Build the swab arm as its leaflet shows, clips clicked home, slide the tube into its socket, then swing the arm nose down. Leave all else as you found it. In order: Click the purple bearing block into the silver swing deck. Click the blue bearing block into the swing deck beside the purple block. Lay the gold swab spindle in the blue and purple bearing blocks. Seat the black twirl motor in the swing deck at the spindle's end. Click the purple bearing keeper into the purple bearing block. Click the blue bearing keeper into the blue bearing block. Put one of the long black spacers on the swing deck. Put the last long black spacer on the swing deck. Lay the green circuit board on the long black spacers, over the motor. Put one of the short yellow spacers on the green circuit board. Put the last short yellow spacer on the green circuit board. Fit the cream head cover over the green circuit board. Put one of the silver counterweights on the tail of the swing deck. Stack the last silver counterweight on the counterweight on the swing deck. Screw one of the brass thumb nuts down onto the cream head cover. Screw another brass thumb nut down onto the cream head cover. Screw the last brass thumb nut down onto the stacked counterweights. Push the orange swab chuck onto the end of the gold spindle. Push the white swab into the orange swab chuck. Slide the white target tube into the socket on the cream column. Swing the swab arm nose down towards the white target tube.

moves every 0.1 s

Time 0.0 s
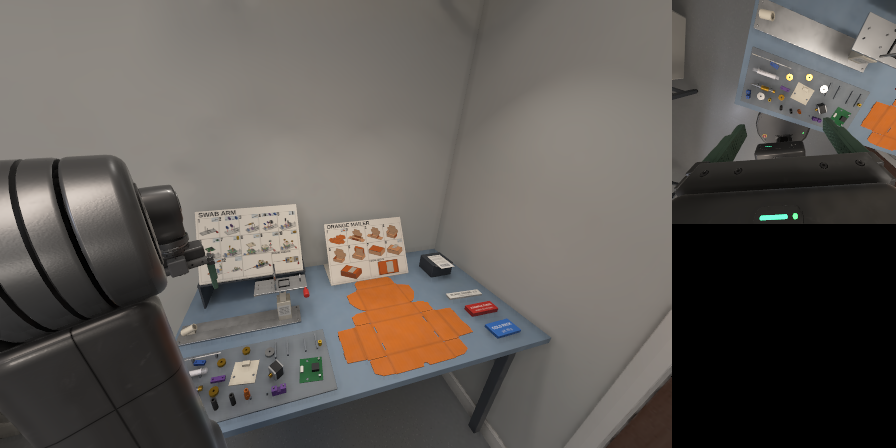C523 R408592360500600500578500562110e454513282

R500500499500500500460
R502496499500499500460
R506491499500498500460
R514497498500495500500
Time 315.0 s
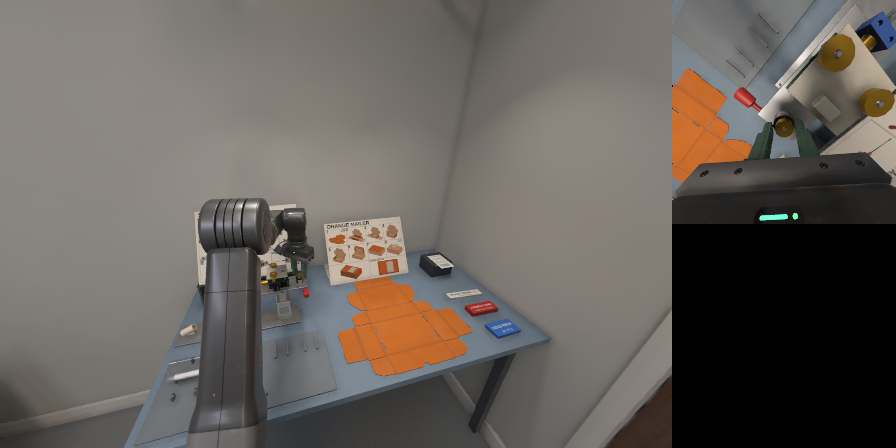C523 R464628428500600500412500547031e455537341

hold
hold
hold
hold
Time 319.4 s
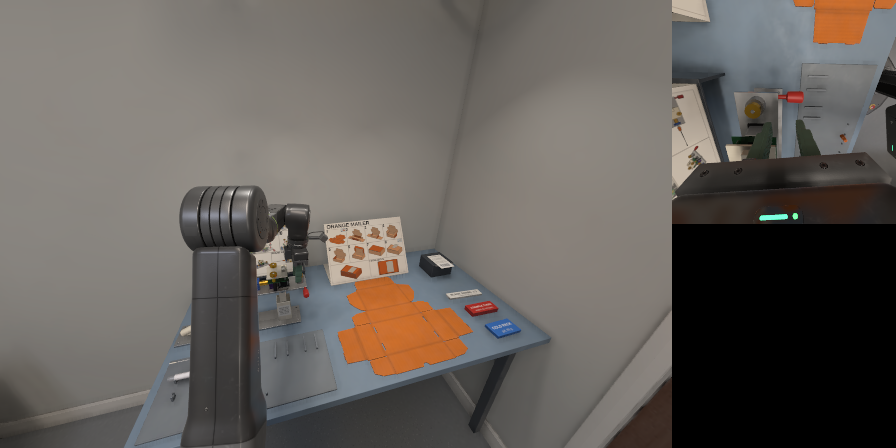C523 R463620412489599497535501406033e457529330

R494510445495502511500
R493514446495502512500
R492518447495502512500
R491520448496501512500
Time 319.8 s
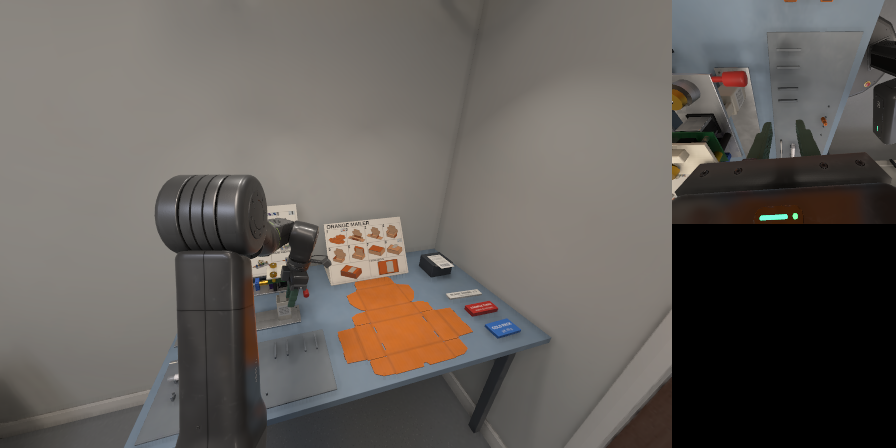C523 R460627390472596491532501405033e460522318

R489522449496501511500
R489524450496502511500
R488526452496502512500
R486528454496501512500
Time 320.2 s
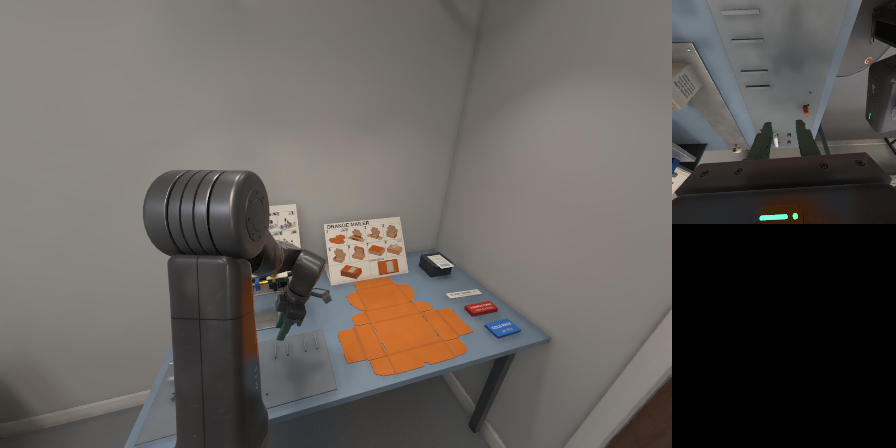C523 R455638369456589487530501404033e463520313

R485530456496501512500
R483531459496501511500
R481532463496502511500
R479531471496501510500
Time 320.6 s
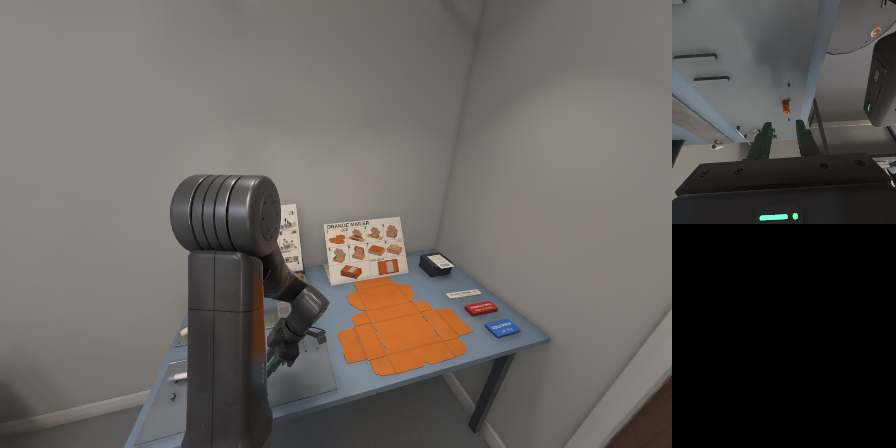C523 R447652353441579484527500404033e465522318

R480528481497501508500
R482522491498501506500
R485516497
R490509501500500501500
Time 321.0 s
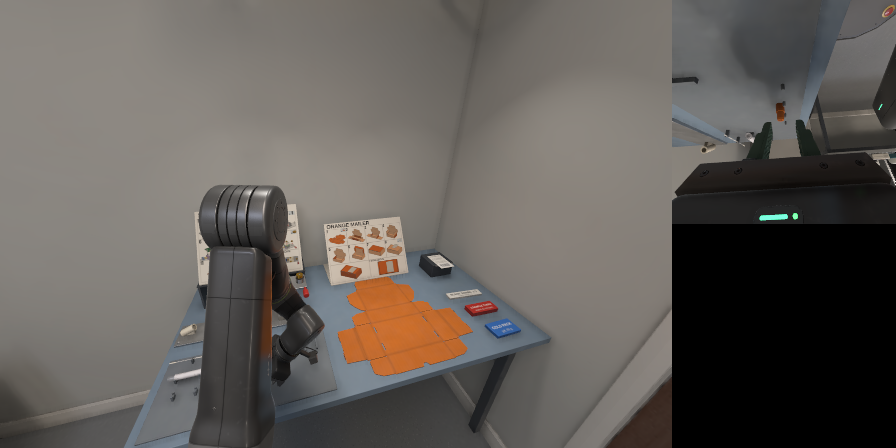C523 R440661350436575482527500404033e465528329

hold
hold
hold
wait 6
R500501500
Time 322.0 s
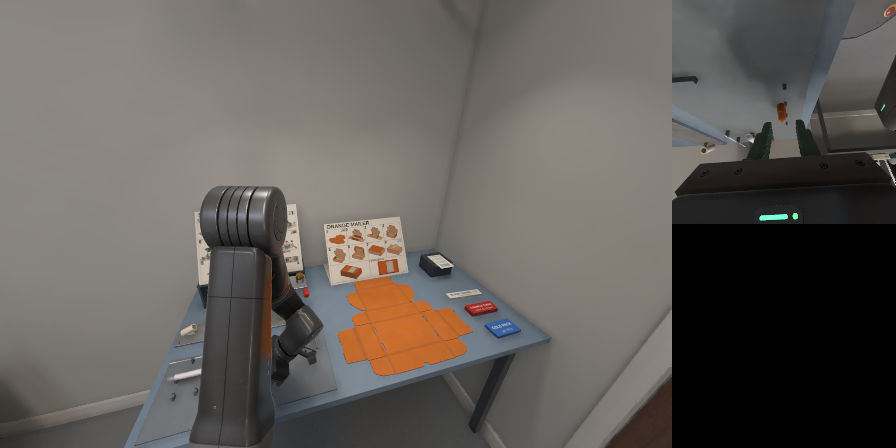C523 R440661350436575482527500404033e464529330

hold
hold
R499499499
hold
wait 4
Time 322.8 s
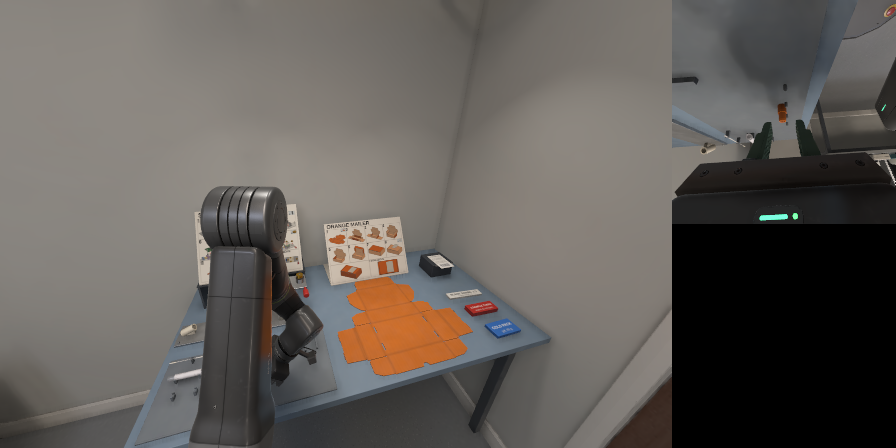C523 R440661350436575482527500404033e464529331

R493504498500501501493
R486508497
R485511496
R487511496
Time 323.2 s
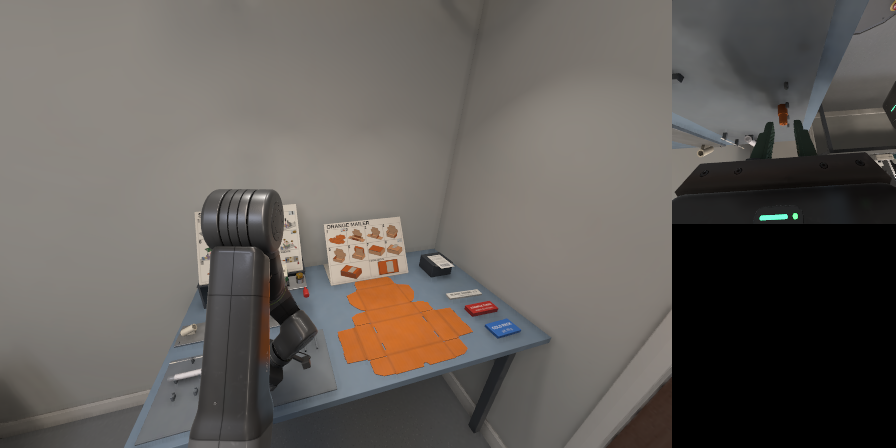C523 R435665349435574483526500403026e462531334

R491509497
R493506497
R497503498
hold
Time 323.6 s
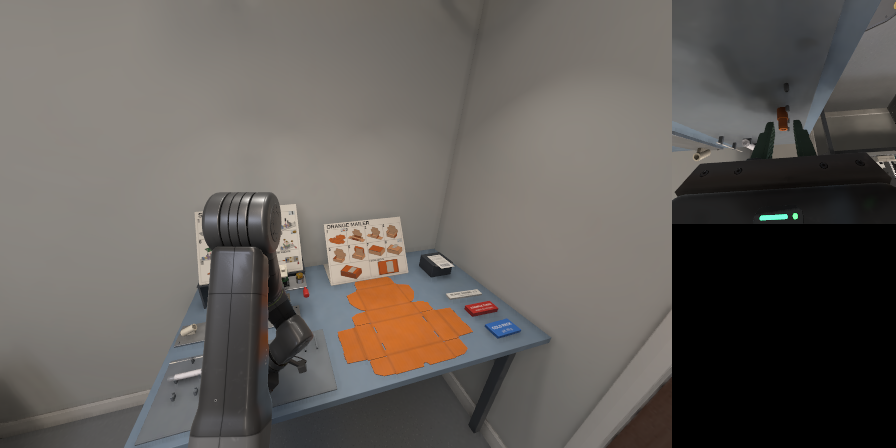C523 R433667349435574483526500403026e461533336

hold
hold
R499500499500500500474
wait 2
R500499499
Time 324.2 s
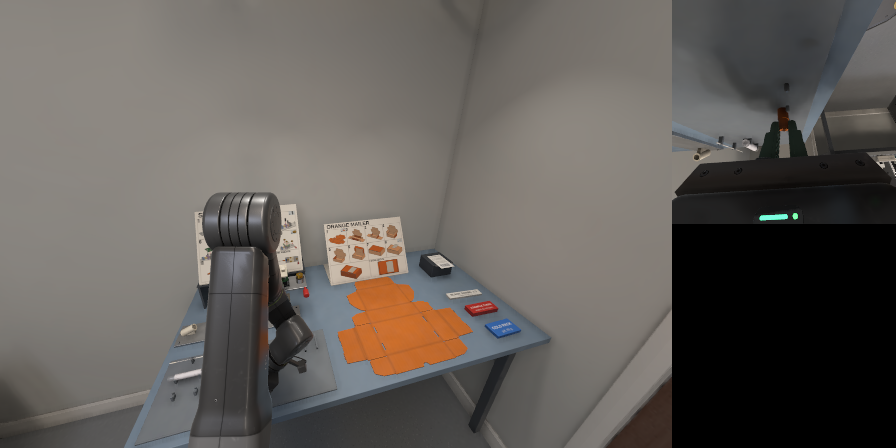C523 R432667349435574483526500403012e461533337

hold
hold
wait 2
R500493499
R499485500500500499500
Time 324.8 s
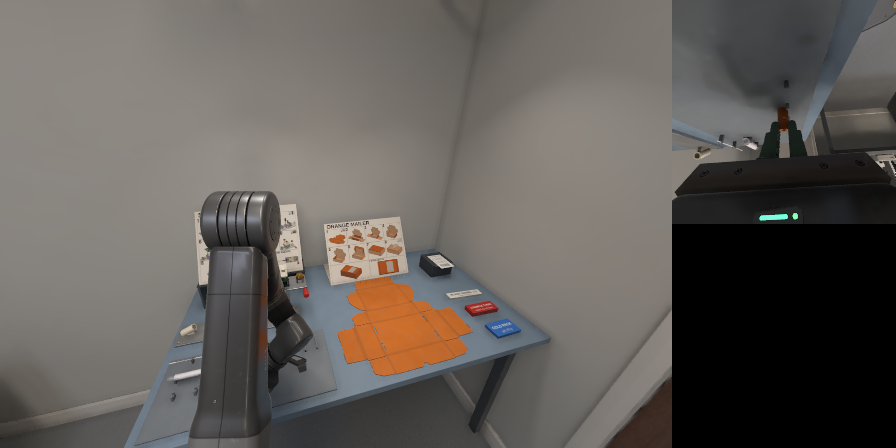C523 R432665349435574483526500403012e461532335

R497477504502500495500
R495472509503500489500
R490472519505500481500
R484474529507500475500
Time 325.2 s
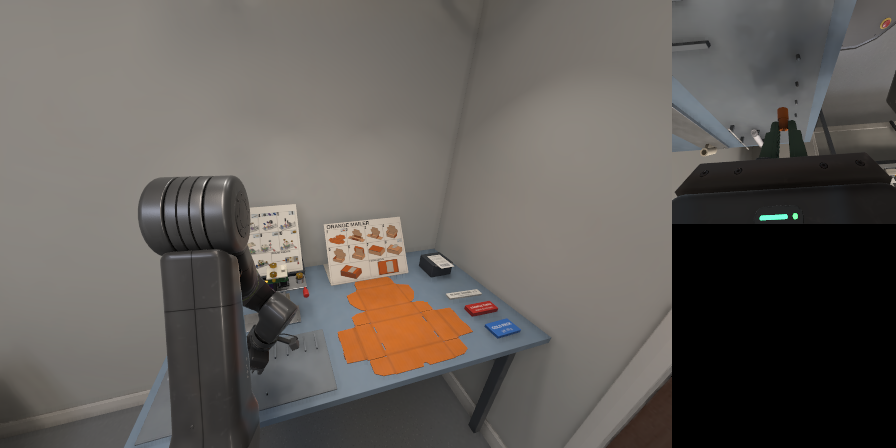C523 R429654355452587487526499403012e455523319

R480476537508500472500
R479478540508500471500
R479481543509501470500
R479483544509501470500
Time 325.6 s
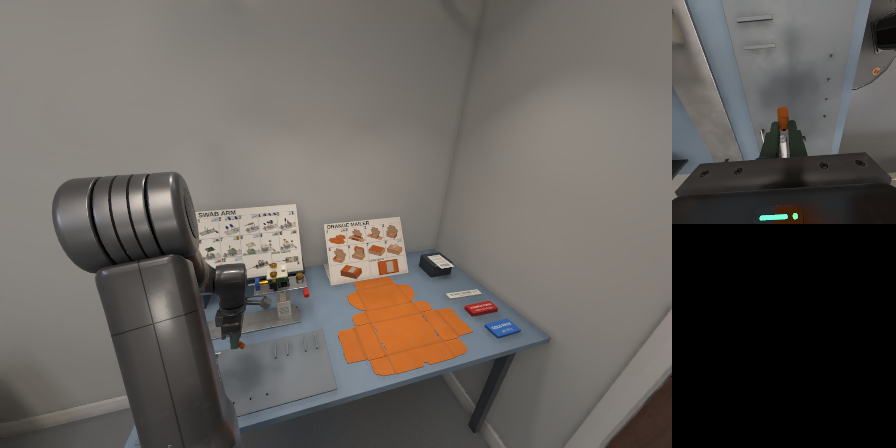C523 R421645373493600498525499403012e443521310

R479483544509500470500
R481484544509500470500
R482484545509500470500
R482484545508500470500
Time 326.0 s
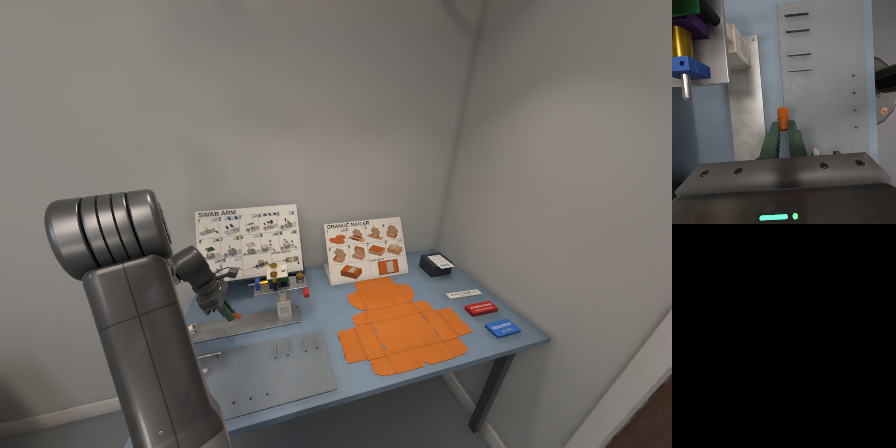C523 R413638392535593509526500403012e427528318

R484485544508500471500
R487486543508500472500
R492488538506500476500
R497491531504501482500
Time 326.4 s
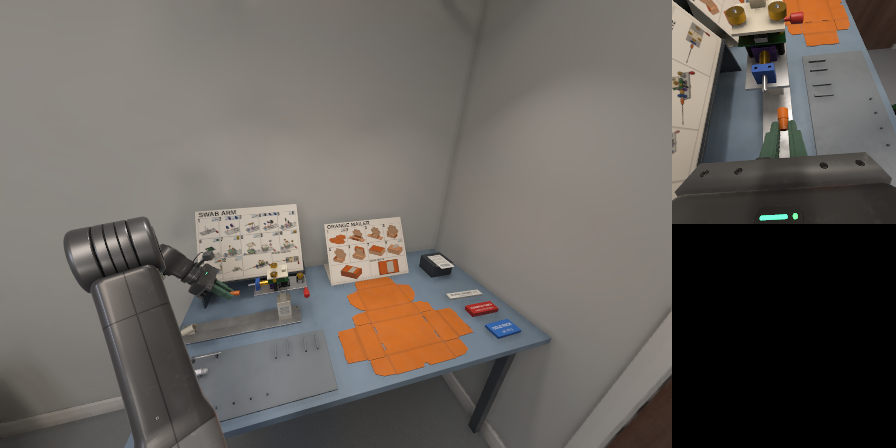C523 R407632409566573517525500403011e412543330

R503494521503500489500
R507497513502500494500
R507498506
hold
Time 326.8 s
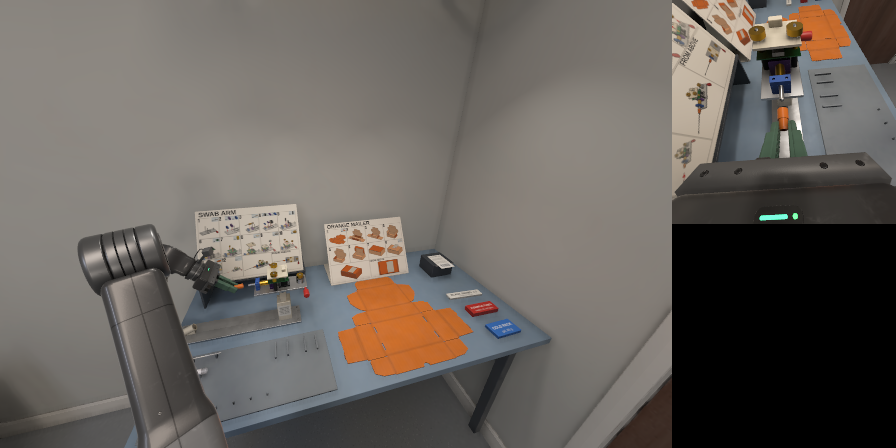C523 R409631414572567519525501403011e409548334

hold
hold
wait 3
R502500500
R504500500
